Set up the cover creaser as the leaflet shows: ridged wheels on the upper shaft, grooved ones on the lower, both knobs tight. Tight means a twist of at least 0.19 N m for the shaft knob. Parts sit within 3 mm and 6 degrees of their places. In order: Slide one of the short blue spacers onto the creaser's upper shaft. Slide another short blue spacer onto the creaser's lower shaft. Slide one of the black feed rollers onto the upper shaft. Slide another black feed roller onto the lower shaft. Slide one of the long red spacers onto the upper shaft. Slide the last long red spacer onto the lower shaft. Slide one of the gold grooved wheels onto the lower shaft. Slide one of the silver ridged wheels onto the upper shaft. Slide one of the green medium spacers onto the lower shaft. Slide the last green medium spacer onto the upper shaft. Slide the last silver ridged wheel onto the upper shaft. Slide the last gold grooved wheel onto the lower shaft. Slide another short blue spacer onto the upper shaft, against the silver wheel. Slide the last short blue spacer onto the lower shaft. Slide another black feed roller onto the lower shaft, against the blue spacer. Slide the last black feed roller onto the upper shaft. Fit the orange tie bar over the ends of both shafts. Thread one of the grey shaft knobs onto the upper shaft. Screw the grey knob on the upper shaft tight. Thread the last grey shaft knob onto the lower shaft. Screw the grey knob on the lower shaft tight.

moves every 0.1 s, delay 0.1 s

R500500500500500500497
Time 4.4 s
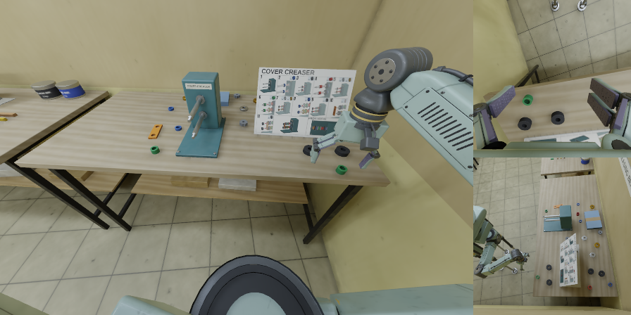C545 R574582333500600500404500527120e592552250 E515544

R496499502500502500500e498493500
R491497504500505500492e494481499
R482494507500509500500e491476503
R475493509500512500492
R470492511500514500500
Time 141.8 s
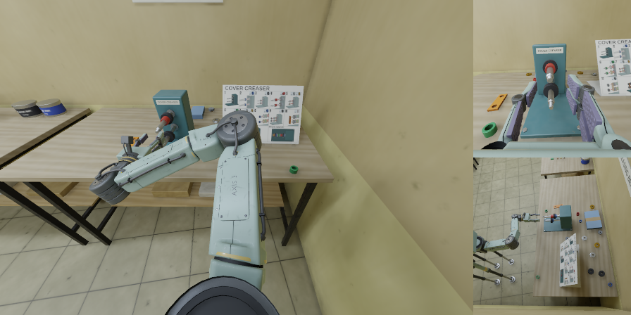C540 R421582381503505600600507496054e504551335 E488540

R512495498492507513500
R512495499492507513500
R513494500492507513500
R512495499492507513500
R512495498492507513500e507506501
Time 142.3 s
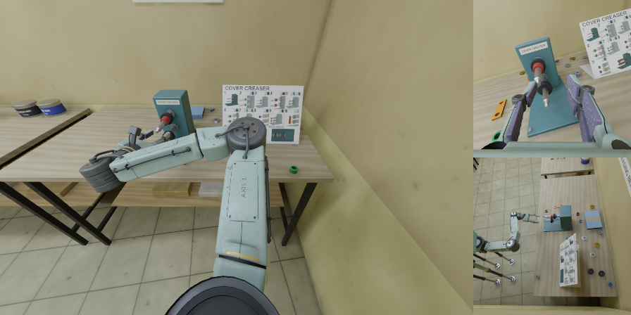C540 R428579380513521597594529482054e509556336 E488540

R511496498492507513500e506498499
R512495499492507513500e507491496
R512495499492508513500e508488495
R511495499492507512500e508489495
R511495499492507513500
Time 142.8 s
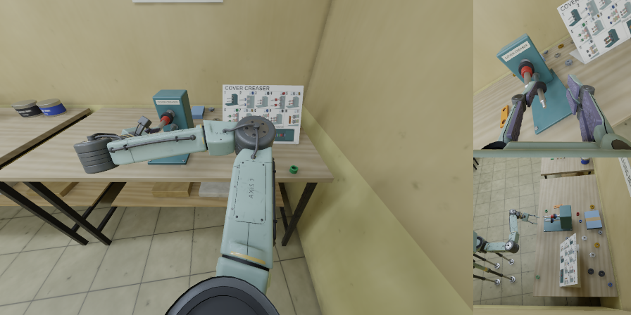C540 R434576379518540590581546464054e513553334 E488540

R511496499492507513500e509496497
R510497501493508513500e509492495
R508496503494509513500
R507496503495509513500e504495497
R508496505495510513500e505490496
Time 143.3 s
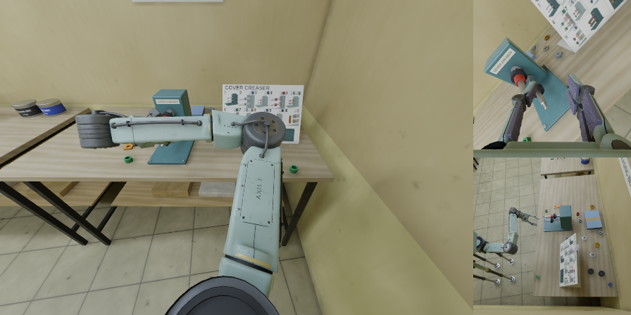C540 R438574380519553583564557448054e516550333 E488540

R507495505496510513500
R506496505496510513500
R505498506496509513500e503499499
R505497505496510513500e505491496
R506496505496510513500
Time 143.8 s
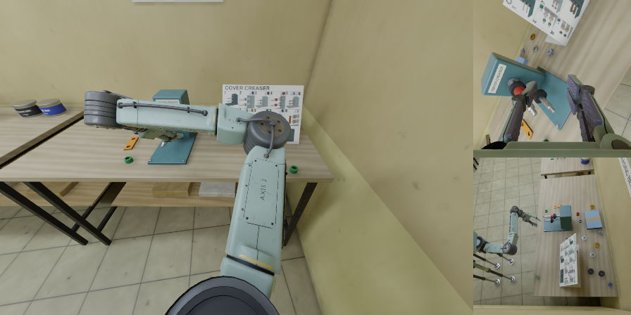C540 R441573383520563575539565435054e518549331 E488540

R506497505495510513500
R507497506495509513500e505505500
R506497506496509512500e506497497
R506495506496510513500e507492495
R505496506496510513500
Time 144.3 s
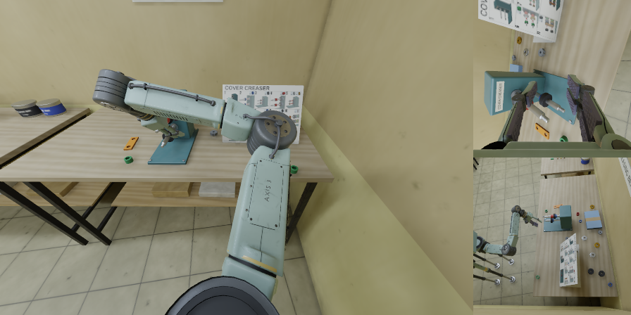C540 R445571386515574565508565424054e521548331 E488540

R506496506496510513500
R506497506496509513500
R506497505495510513500
R506497505495510513500e506506500
R505497506496510513500
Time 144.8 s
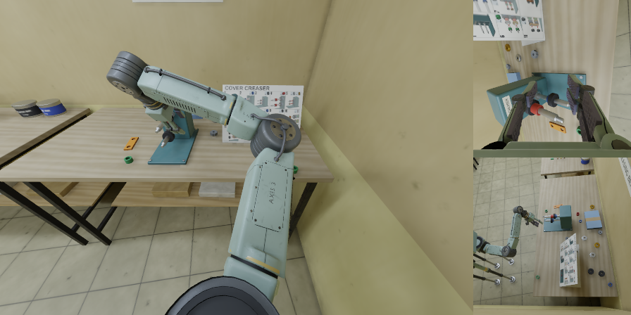C540 R448569388509582557483558420054e524551331 E488540

R505496506496509513500e508499497
R505496506496509513500e509494495
R506496506496510513500
R505496505496510513500
R505497506496509513500
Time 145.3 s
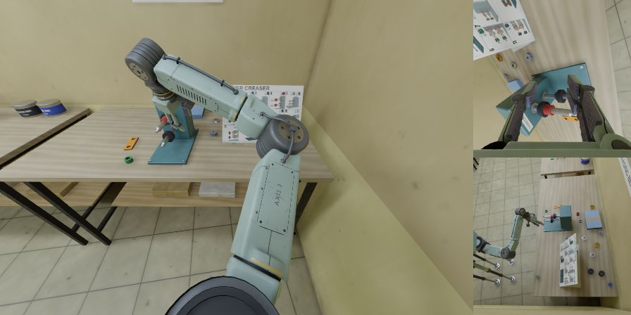C540 R450567391498586550457545422054e527552330 E488540

R505496506496509513500e507505499
R505496506495510513500
R505496506496510512500
R504497505497507509500
R503498503498504506500
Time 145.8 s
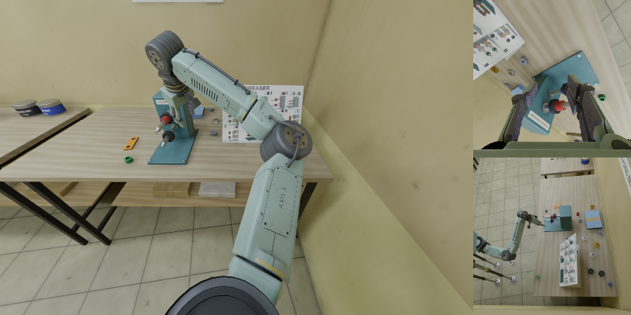C540 R453565395487588545436527428054e530555330 E488540

hold
R500500501
hold
hold
hold
B501501499
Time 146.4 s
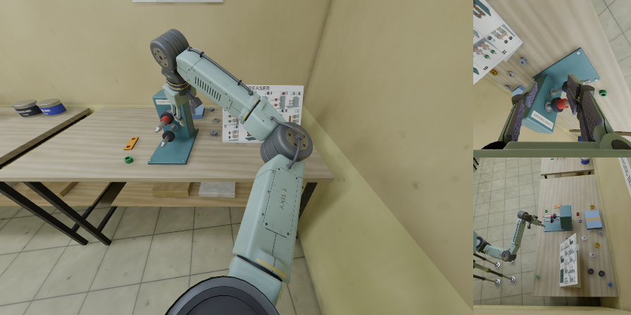C540 R453565395486588545435526428054e530555330 E488540

B501504499
B501507498
B501511497
B502514495
B503517494
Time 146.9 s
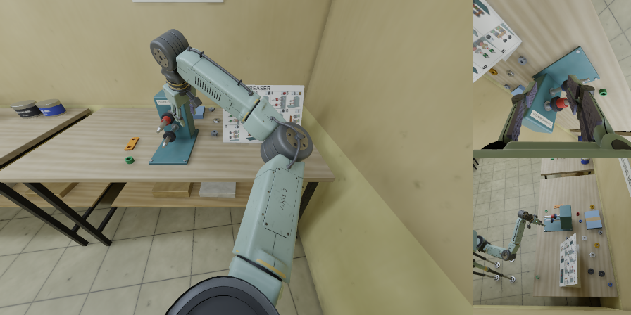C540 R453565395486588545435526428054e530555330 E488540

B503519494
B504522493
B504524492
R500500500 B505528490
B505530490
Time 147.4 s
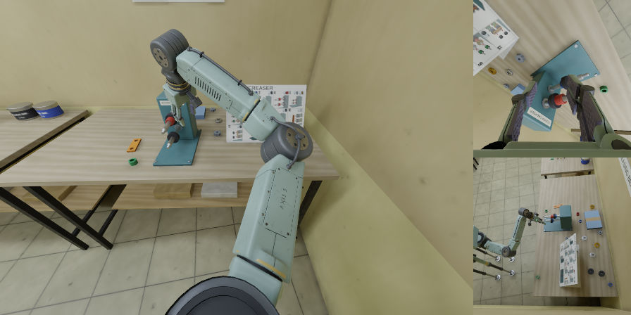C540 R453565395486588545435526428054e531555330 E488540

B505532490
B505534489
B506537488
B506538487
B507540487
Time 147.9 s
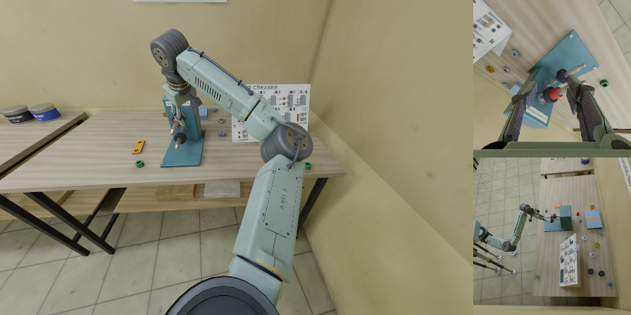C540 R453565395486588545435526428054e530555330 E488540

B507542486
B507544485
B507545485
B508546485
B508546485
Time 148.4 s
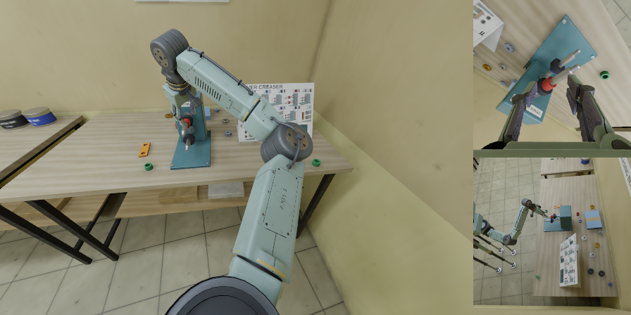C540 R453565395486588545435526428054e530555330 E488540

B508547484
B508549484
B508549484
B508549484
B508548484
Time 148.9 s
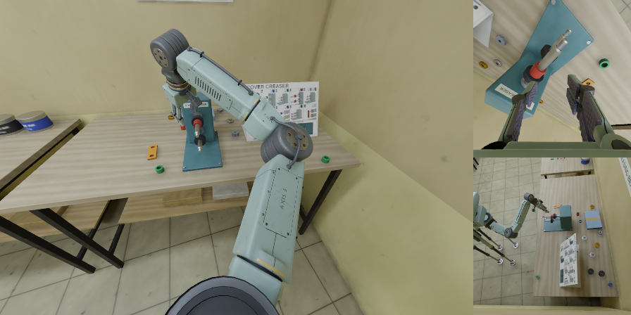C540 R453565395486588545435526428054e530555330 E488540

B508548484
B508548484
B508547484
B508545485
B508545485
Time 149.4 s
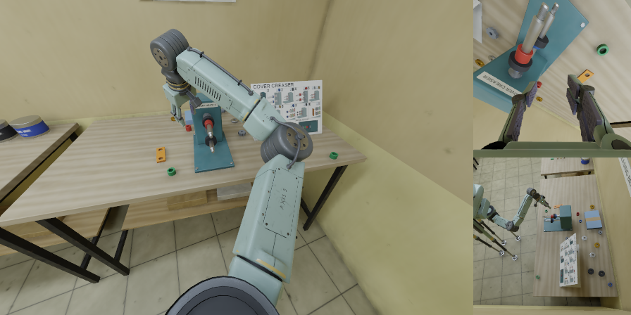C540 R453565395486588545435526428054e530555330 E488540

B507543486
B507542486
B507541486
B506539487
B506536488
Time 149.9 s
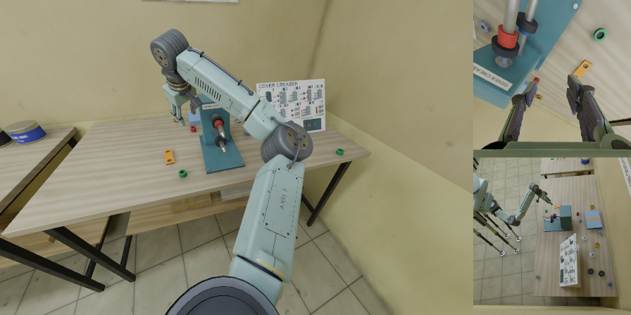C540 R453565395486588545435526428054e531555330 E488540

B505534489
B505532489
B505530491
B505527491
B504525492
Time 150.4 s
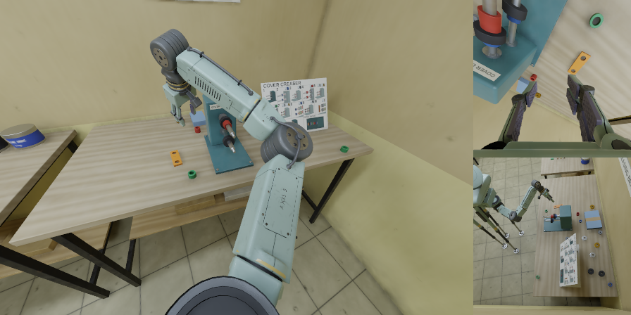C540 R453565395486588545435526428054e530555330 E488540

B503522493
B503519494
B503516494
B502513495
B501510497
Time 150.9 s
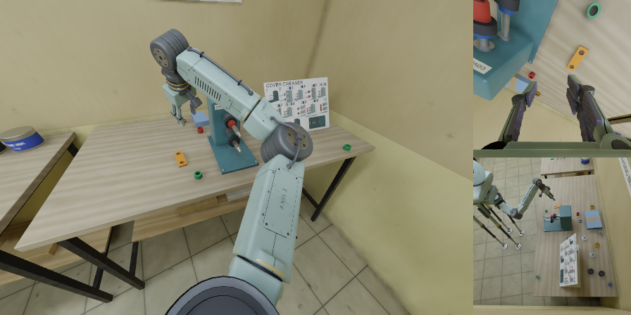C540 R453565395486588545435526428054e530555330 E488540

B501507498
B501504499
hold
B501503498
B502506496
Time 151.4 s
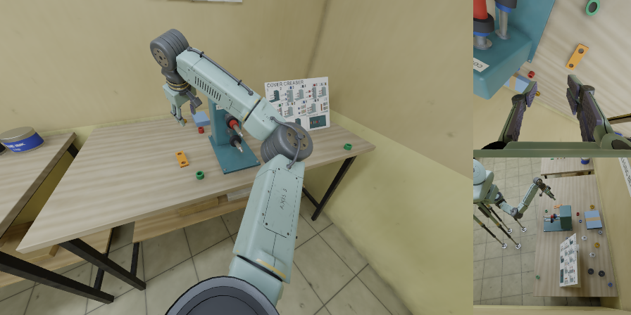C540 R453565395486588545435526428054e530555330 E488540

B504511494
B506514493
B507518491
B508521490
B510525487
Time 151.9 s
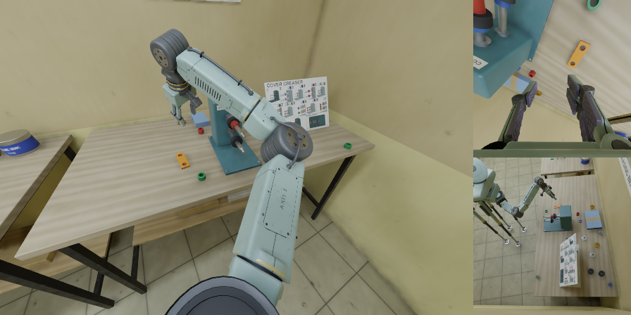C540 R453565395486588545435526428054e531556330 E488540

B511527486
B513530484
B514533483
B514536481
B515538480
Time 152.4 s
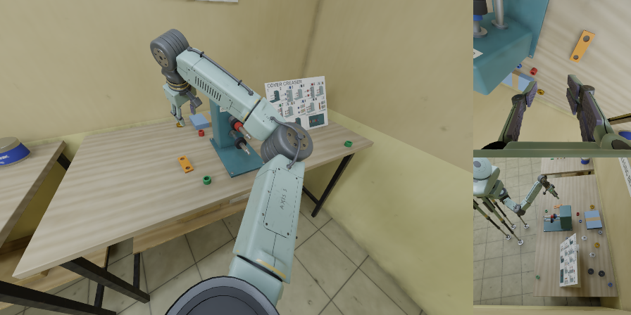C540 R453565395486588545435526428054e530555330 E488540

B517540479
B518542478
B518544477
B519545476
B519545476
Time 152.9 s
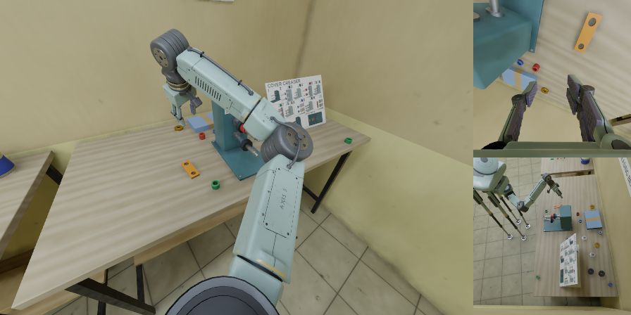C540 R453565395486588545435526428054e531555330 E488540

B519546476
B519547475
B520548475
B520547475
B520547476
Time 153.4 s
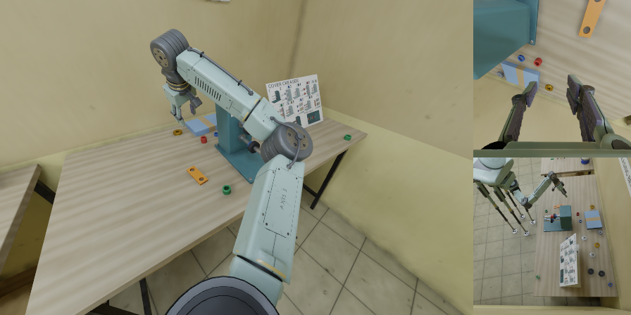C540 R453565395486588545435526428054e530555330 E488540

B519546476
B519545476
B518544477
B518543477
B517541479
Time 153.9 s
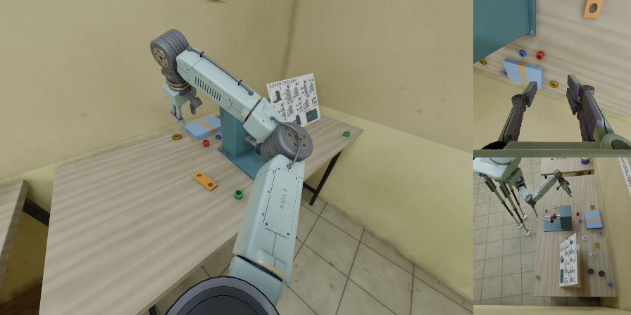C540 R453565395486588545435526428054e532555330 E488540

B516538480
B514535481
B513533482
B512531484
B512528486
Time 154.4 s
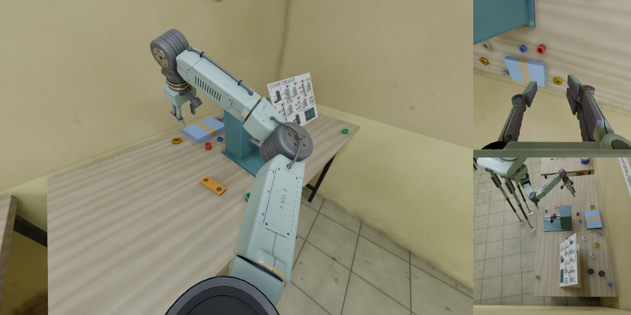C540 R453565395486588545435526428054e530555330 E488540

B510525487
B509521489
B507518490
B506515492
B504511494
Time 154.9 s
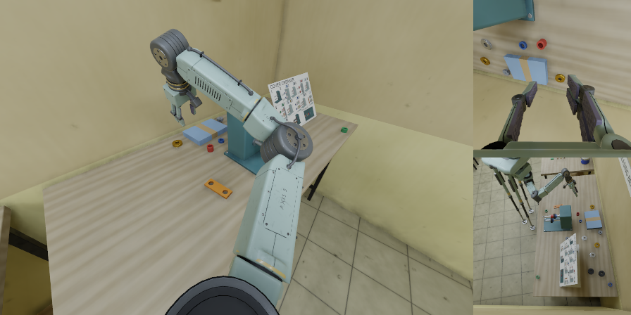C540 R453565395486588545435526428054e531555330 E488540

B503507497
hold
hold
hold
R502506503498503500500
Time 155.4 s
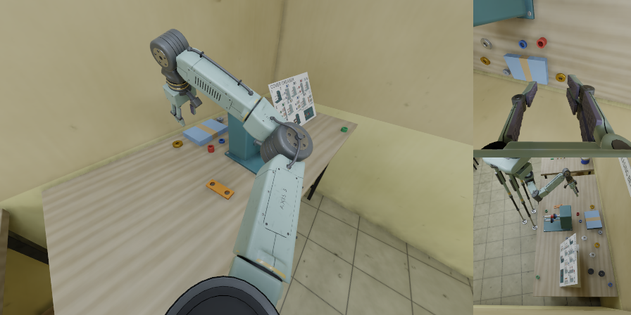C540 R453565395486588545435526429054e530555330 E488540

R504513506496506500500
R507521511493509500500
R509526513491512500500
R510528515490514501500
R511529515490514501500
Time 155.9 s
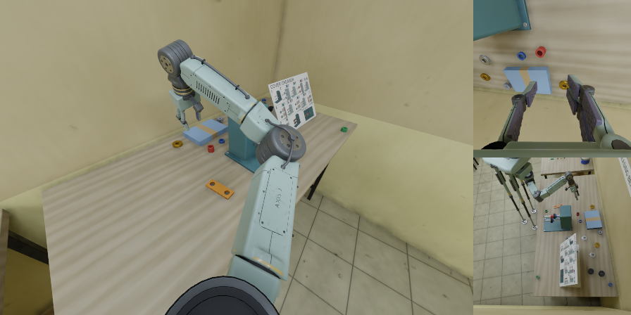C540 R457575400492593535423517438054e527559332 E488540

R511529514490513500500e490507505
R511529514490514500500
R511529514490514500500
R511529514491514500500
R511529514491513500500
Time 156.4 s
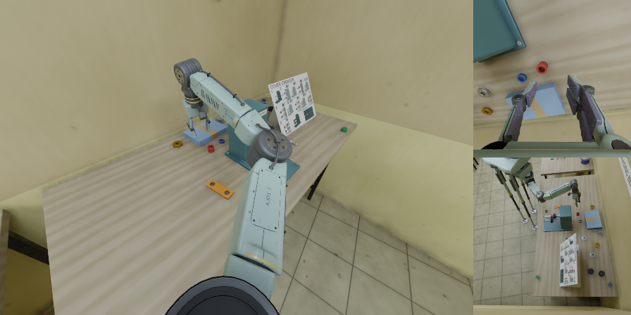C540 R462591408498598518410507456054e520564335 E488540

R511530514490514500500
R511530513490514500500
R510528513491513500500
R508521510494510500500
R505513506496506500500
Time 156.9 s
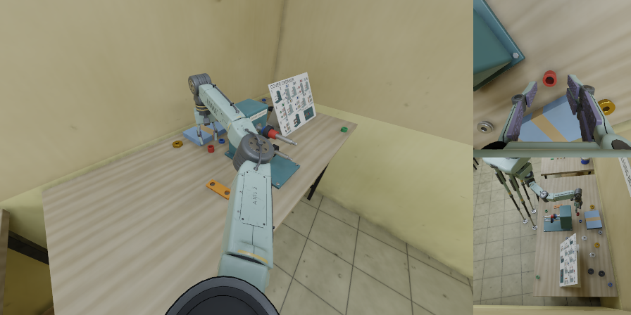C540 R468605414500600501403501477054e510569338 E488540

R502506503
R501502501500501500500
hold
hold
hold
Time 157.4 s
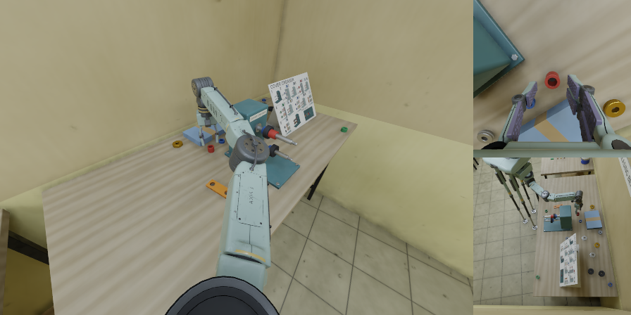C540 R468606415500600500402500480054e509569338 E488540

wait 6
R499505501
R499511503
R499518503e501506500
R499522502
R500519500500500501500
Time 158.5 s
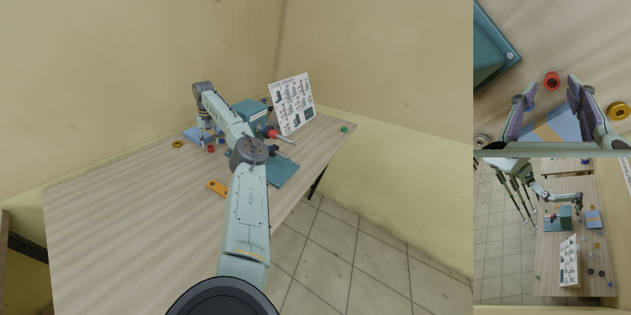C540 R468613416500600500402501480054e509571338 E488540

R500512500
R501505500
hold
hold
R499500500
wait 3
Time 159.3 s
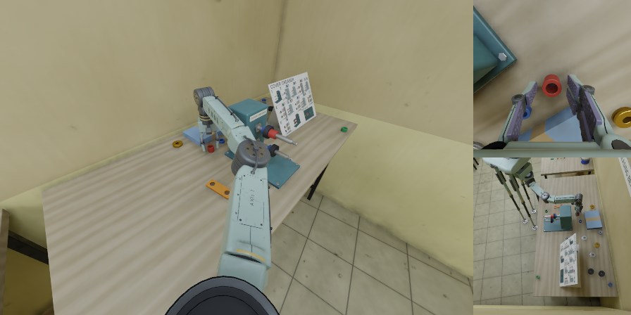C540 R468616416499600500402500480054e511574338 E488540

hold
hold
R499500500500500500468
hold
R500500500
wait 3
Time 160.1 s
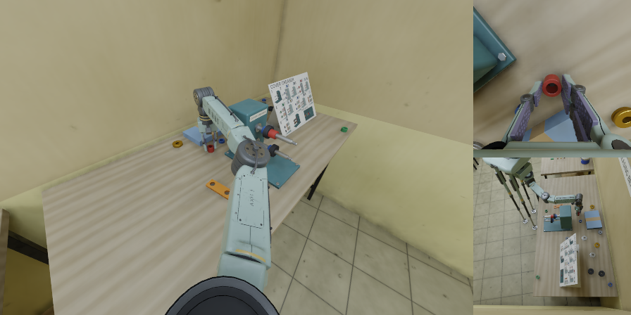C540 R468616416499600500402500480032e511574338 E488540

hold
hold
hold
hold
R498491499
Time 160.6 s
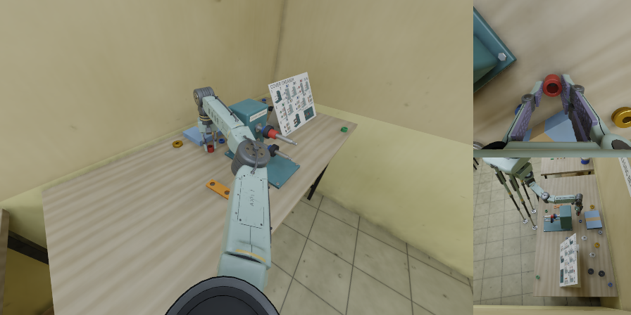C540 R468616416499600500402500480032e511574338 E488540

R497480497
R496469491500502500500
R496465485500504500500e506482498
R497468475500509500500e520481494
R499475467499514500500e530480491
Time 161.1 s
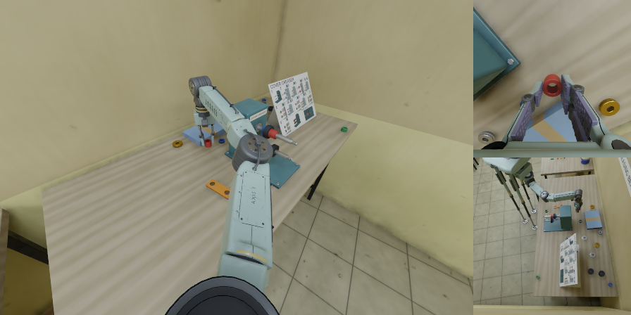C540 R466600408500600501401500489032e514566337 E488540

R502480462499517500500e535477488
R502482462499517500500e532474486
R504484462499517500500e529476485
R505485465498517501500e526476483
R508488468497517503500
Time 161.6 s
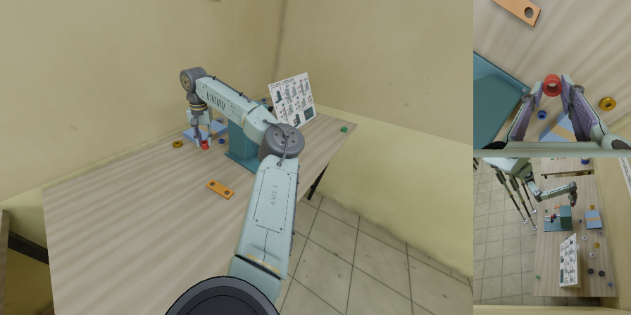C540 R467593391500600501401500516031e530554330 E488540

R510490472497516505500e528491485
R513493474497515507500
R515496476497514509500
R517500479497514509500
R518501482496514509500
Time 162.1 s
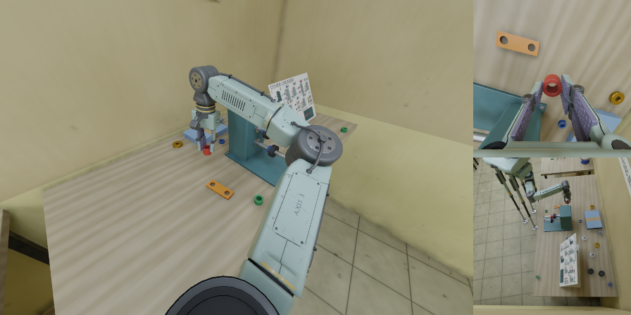C540 R474590378488599499409490541031e546555321 E488540

R518502482496514509500
R518501483497514510500e531510477
R518501483497514509500
R519501482497514509500
R518501482497514509500
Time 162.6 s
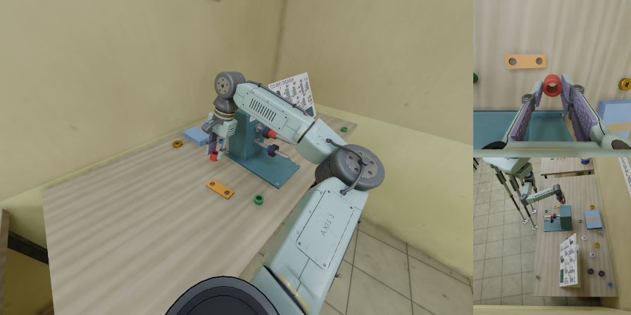C540 R483591368472596499425479563031e562560310 E488540

R519501483497514509500
R519500482497514509500
R518501482497514509500
R518501481497514509500
R518501481497514510500e521523468
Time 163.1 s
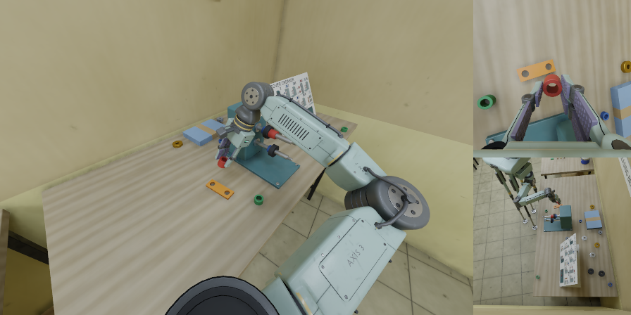C540 R492591359457590504448472581031e575569294 E488540

R518502483497513509500
R519502484497513509500
R521502486497513510500
R522502487497513511500
R523502490498511512500
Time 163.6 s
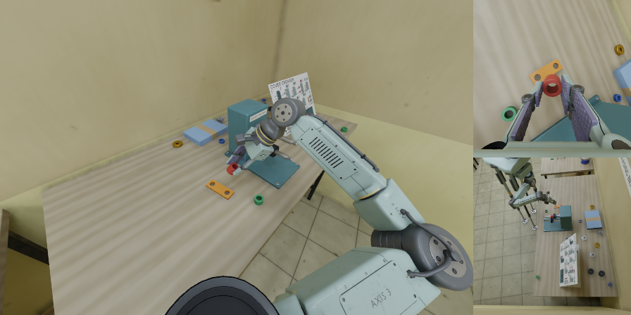C540 R503592351443582512474469591031e584581277 E488540

R523502493499510513500
R524502495500509513500
R525503496499509513500
R526504497499509513500e500528470
R526504497499510514500
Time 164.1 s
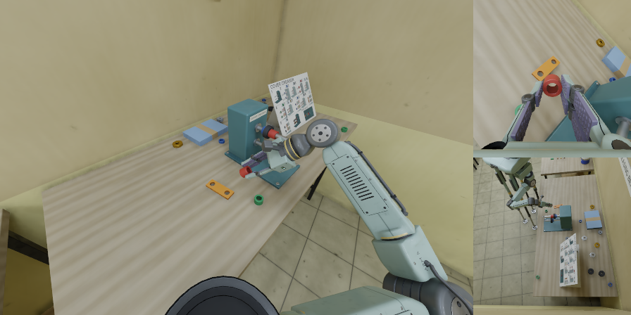C540 R515594348429567522498467594031e586596260 E488540

R526503497500510514500
R526503498500510514500
R526503498499510513500
R525503498499509513500e492523477
R525502497500509513500
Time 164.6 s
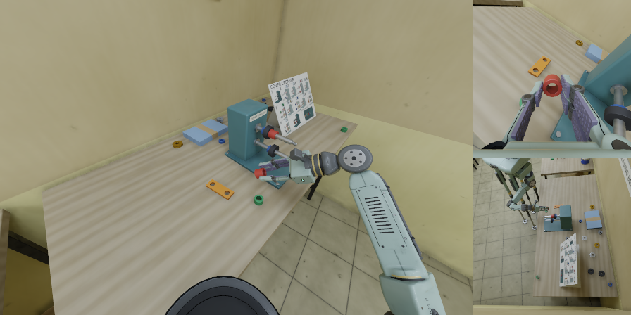C540 R530595347419546536525470592031e582611247 E488540

R526503497500510514500
R526503497499510514500
R526503497499510514500
R527504497500510513500
R527505497500509513500e488519484
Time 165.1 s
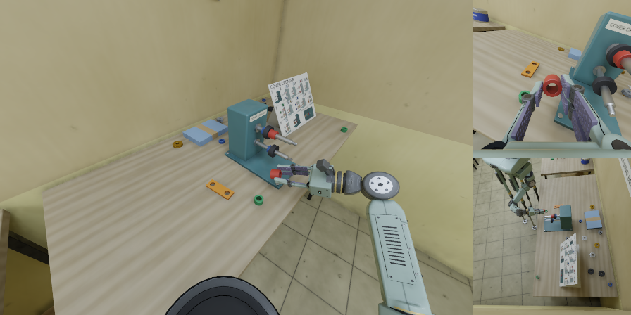C540 R542597345418528550545479587031e576624238 E488540

R527504499499509513500
R528503504499510513500
R529503512500509513500
R529505521500508512500
R532506530500508512500
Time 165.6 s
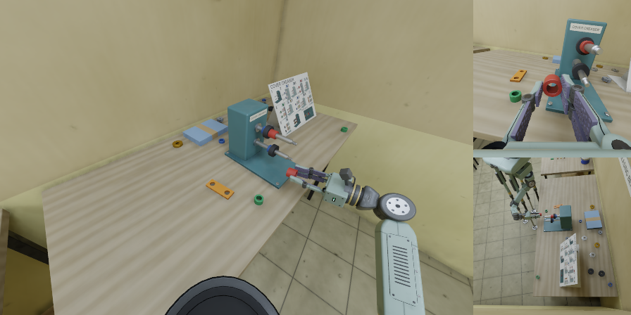C540 R557599350422509562561492579031e571630237 E488540

R531506533500508510500e502501518
R523505526500507508500
R514503517500505505500
R507501508
R503500503
